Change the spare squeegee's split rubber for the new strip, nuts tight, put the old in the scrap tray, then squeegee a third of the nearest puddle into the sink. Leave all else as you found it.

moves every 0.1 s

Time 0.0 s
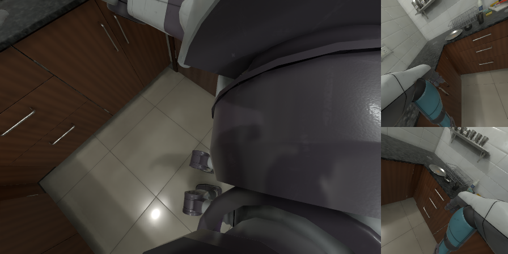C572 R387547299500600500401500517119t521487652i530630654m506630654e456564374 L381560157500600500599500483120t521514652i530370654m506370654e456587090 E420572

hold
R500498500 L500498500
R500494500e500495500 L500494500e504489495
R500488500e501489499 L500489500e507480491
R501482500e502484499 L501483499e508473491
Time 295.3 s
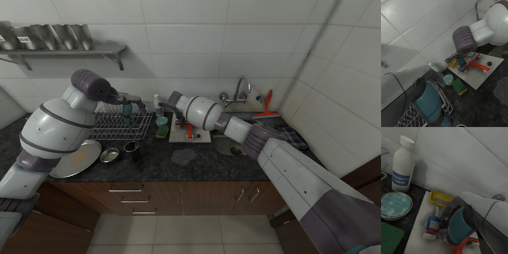C542 R485647429501600500522500598021t521538653i534580655m509579654e569592329 L433604378500600500475500403087t521495653i530389655m506388654e367610278 E500542

R502500500500452501500t500497500i500504500m500504500e542487498
R503498500500455501500
R502499500499459501500t500497500i500501500m500501500
R500500501499461502500
R500499502499463502500m500500501
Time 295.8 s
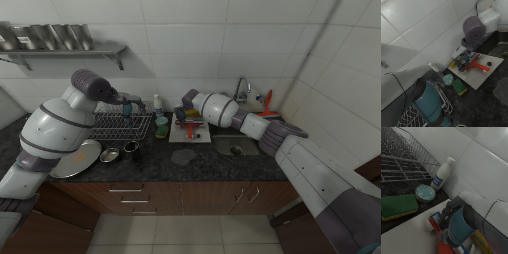C542 R486647429502600500448501586028t521534653i534583655m509583654e582588328 L433604378500600500475500403087t521495653i530389655m506388654e366610278 E500542

R500500501500465502500
R500499501500466502500t501499500
R501500501500473501500t501503500i499497500m500497500
R500499501499485501500t501504500i499495500m500495500e491497503
Ri500498500m500495500
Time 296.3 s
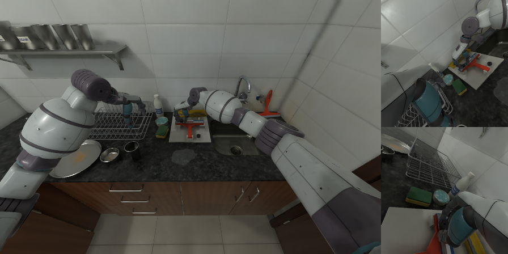C542 R486647429500600501414500552027t521535653i534582655m509581655e579587329 L433604378500600500475500403087t521495653i530389655m506388654e366610278 E500542

Rt500503501i500501500m500496500
Rt500499500i500499500m500499500
Rt500503499i500496499m500498499
Rt500506498i499495499m500497498
Rt500504499
Rt500505499
Rt501506498i500496499m500497499
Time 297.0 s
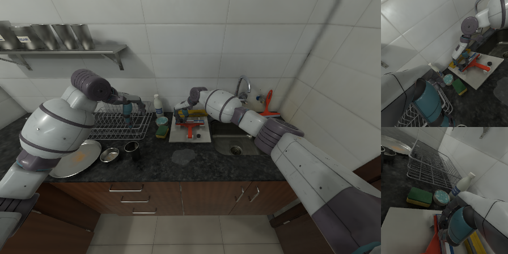C542 R486647429500600500414500550019t522538652i534579654m509577654e578586329 L433604378500600500475500403087t521495653i530389655m506388654e367610278 E500542

Rt501507498
Rt501508498i500495499m500496499
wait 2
R500500499500511500500
R499500498500522500500
R499500498501530500500t501509498i499495499e513504495
R499499498501533500500t501510498m499495499
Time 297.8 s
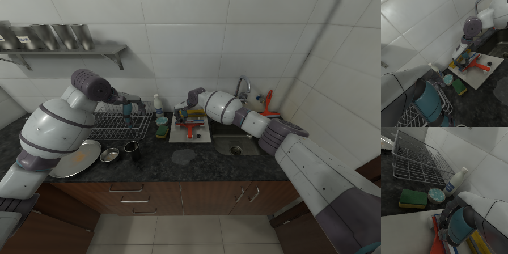C542 R486647429500600500429500571018t521538652i534578654m509577654e582587328 L433604378500600500475500403087t521495653i530389655m506388654e366610278 E500542

R499500499500537500500t502512497i499494498m499495498
R498500499500539499500i499493498m500494498
R497501499500541499500t502513497i499492498m500494498
R498500500501543499500
R499500500501543499500e469505505
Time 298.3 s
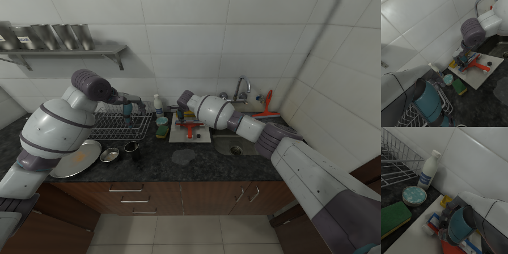C542 R486647429499600499490501600017t521539653i534577655m509576654e578591328 L433604379500600500475500403087t521495653i530389655m506388654e367610278 E500542

R499501500501541499500
R499501500500532498500t501508498i499496499m500497499
R499501499500516498500t500501500i500499500m500499500
R499501500500503498500t500499500i500501500m500501500
R500501500500497499500
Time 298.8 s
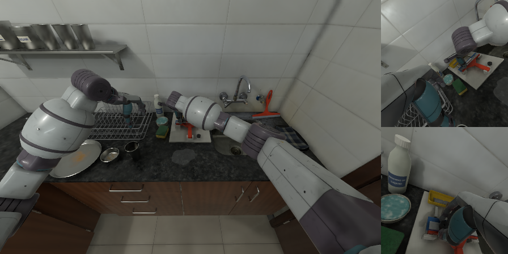C542 R486647429500600500533500595019t521538653i535578655m509576655e567592329 L433604378500600500475500403087t521495653i530389655m506388654e367610278 E500542

R501501499500489500500t500499500i500501500m500501500e511497500
R501501499500470500500i500501500m500501500
R501500499500454500500t500496500i500504500m500505500e541488498
R502500499499452500500i500504500m500505500
R502498501500457501500i500504500m500505500
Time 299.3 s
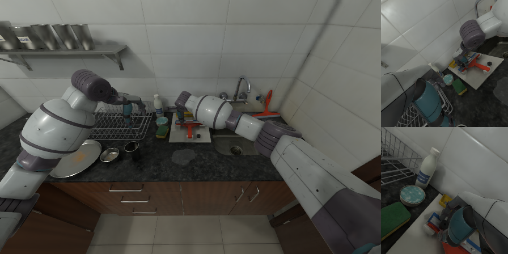C542 R486647428502600500480500598027t521534653i535582655m509581655e579588328 L433604379500600500475500403087t521495653i530389655m506388654e366610278 E500542

R501500500499461502500i500501500e517493499
R501500501499463502500i499500500
R500499501499464502500
R500499501500465502500
R499500499500467501500t501502500m500498500
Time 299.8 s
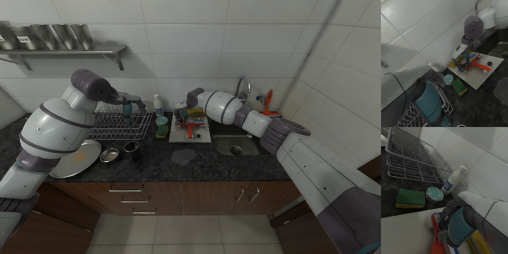C542 R486647429501600501425500566032t521533653i533587656m509583655e582586328 L433604378500600500475500403087t521495653i530389655m506388654e366610277 E500542

R498500498499478501500t500505500m500495500
Rm500495500
Rt500504500m500495500
R500500500i500497499m500499499
Rt501506498i499494498m500497498
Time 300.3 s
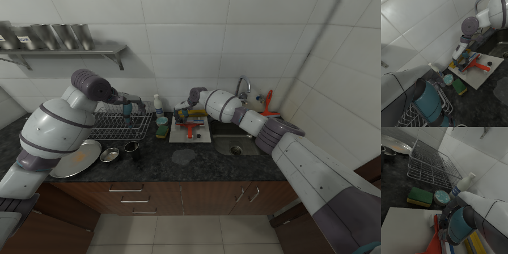C542 R486647429500600500414500551022t521538653i534583655m509578655e579586329 L433604378500600500475500403087t521495653i530389655m506388654e367610278 E500542

Ri499494499
Rt500504499i500497500m500497499
R500499500500502500500t500504499i500497500
R500500499500511500500t500506498m500497499
R500500499500520500500t500507498i499497499m500496499
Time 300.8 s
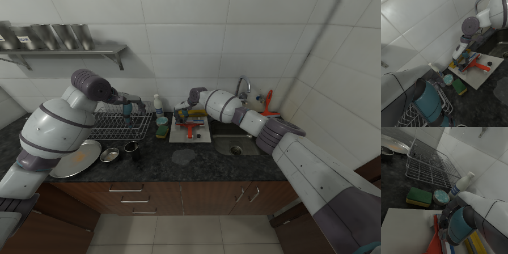C542 R486647428500600500417500556019t521539653i534579654m509578654e580586329 L433604378500600500475500403087t521495653i530389655m506388654e367610277 E500542

R500500499500528500500t501508498i499497499
R500500500501533500500t502509498i499496499m500495498
R499500500501536500500t502511497i500495499m500494498
R498500500500538500500i500494499
R498500500500540499500t502511497
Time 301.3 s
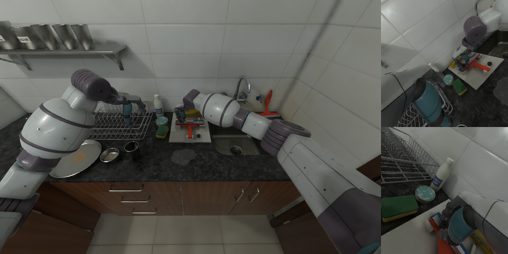C542 R486647428499600499460500592018t521540652i534579654m509577654e583587328 L433604378500600500475500403087t521495653i530389655m506388654e366610278 E500542

R498500499500543499500m499494498
R498500499501543499500t502512497
R498500499501541499500e464503505
R499499500500533498500t501508498i499496499m500496499
R499499500500518498500t500502500i500499500m500499500
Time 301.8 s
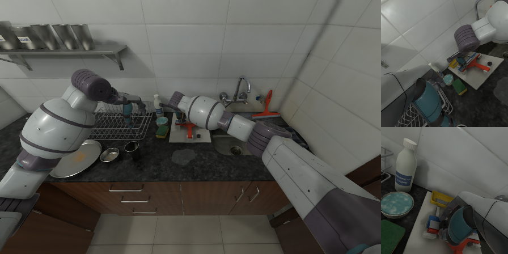C542 R485647428499600500529500596017t521540652i534578654m509577654e569590330 L433604379500600500475500403087t521495653i530389655m506388654e367610278 E500542

R500501500500504498500t500499500i500501500m500501500
R501500500500498499500
R501500500500490499500t501499500i500501500m500501500
R501501500499472500500i500501500m500501500
R501501500499456500500t500497500i500503500m500503500e540489498
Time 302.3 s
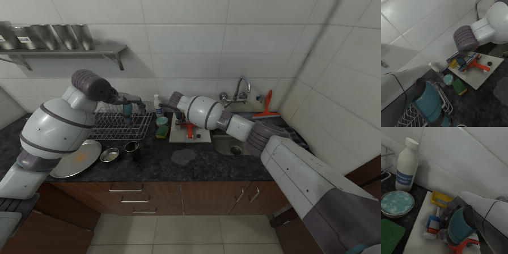C542 R485647428501600500516500599021t521538653i534580655m509579654e572590329 L433604379500600500475500403087t521495653i530389655m506388654e367610278 E500542

R503500501500452500500
R503499500500456501500e529488498
R502499500499460502500m500502500
R502499501499463502500t500499500
R501500501500464502500
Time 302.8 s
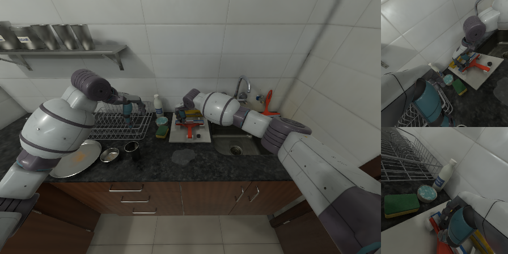C542 R486647428501600500444501583027t521535653i534583655m509582654e583585329 L433604379500600500475500403087t521495653i530389655m506388654e367610278 E500542

R501500501500465501500
R501500501499467501500t501500500i499498500m500499500
R499499500499478501500t501504500i499495500m500495500
Ri500499500
R500500500500498501500m501495500
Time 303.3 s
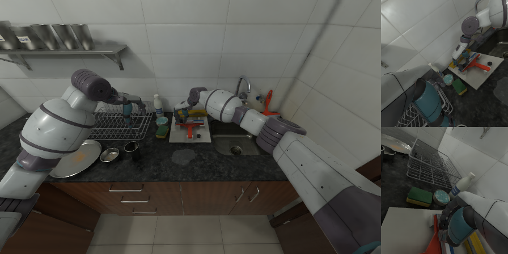C542 R486647429500600501414500551022t522537653i534581655m509579655e580585329 L433604378500600500475500403087t521495653i530389655m506388654e367610277 E500542

Rt500500501i500499500m501500500
Rt500502499i499496499m500499499
Rt500505499i499494499m500497499
Rt500504499i500496499m500498499
Rt500505499i500495499m500497499
Rt501507498
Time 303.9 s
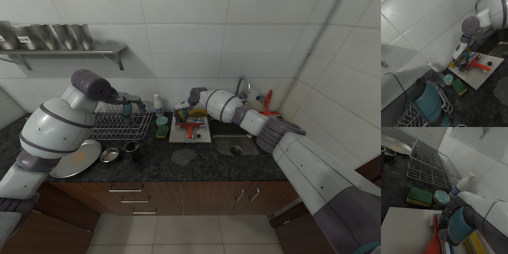C542 R486647429500600501414499551019t521538653i534579655m509577654e580585329 L433604378500600500475500403087t521495653i530389655m506388654e367610278 E500542

R500500499500501500500t501508498i499495499m499497499
R500500499499510500500i499495499e507495500
R500500499499520500500t501508498i499494499
R500500499500528499500t502509498m500496499e510507495
R500501499501533499500t502510497i499493498e505519492
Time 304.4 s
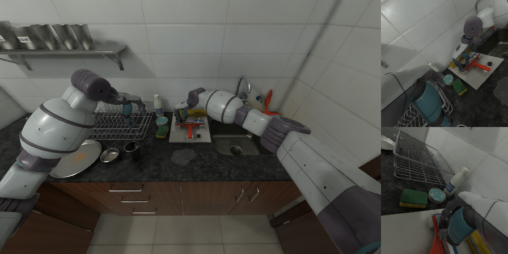C542 R486647428500600499428500569018t521539653i534579655m508576654e583585329 L433604379500600500475500403087t521495653i530389655m506388654e367610278 E500542

R499501499501537500500t502512497m500496499
R498500499501539500500t503512497i499492498m500495498
R498500500500541499500
R498500500500543499500m500496498
R498500500501543499500
